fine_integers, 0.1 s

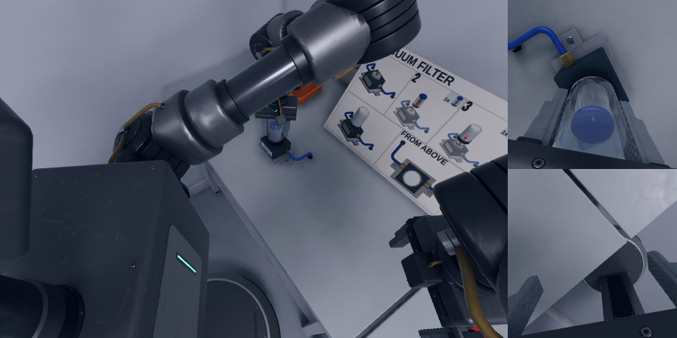R 455 43 1109, 0 0 -100, 0 -100 0, 110. L 299 506 937, 0 0 -100, -98 18 0, 51. Base. Camera 248 -18 1524, -3 56 -83, 100 -4 -6
45453,4254,110946,31413,1,-4,11000,29909,50593,93682,20083,-24158,5,5104,0,0,0

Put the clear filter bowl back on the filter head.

45460,4268,110944,31414,1,-2,11000,29922,50611,93661,20093,-24146,6,6383,-2,0,1
